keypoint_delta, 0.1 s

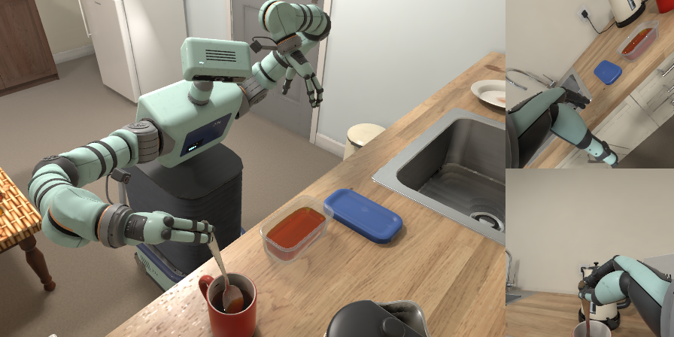R -71 425 401, 87 43 21, 45 -57 -69, 0, tips 13 34 104, 20 42 105, 5 43 105. L 120 452 899, 0 100 0, -71 0 70, 81, tips 13 10 103, 18 -89 104, 3 -90 105. Camera 616, 0 60 80, 100 0 0

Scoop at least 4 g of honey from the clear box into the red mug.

R497481502498503503502498497t506527486i495483491m499486491 L500500500
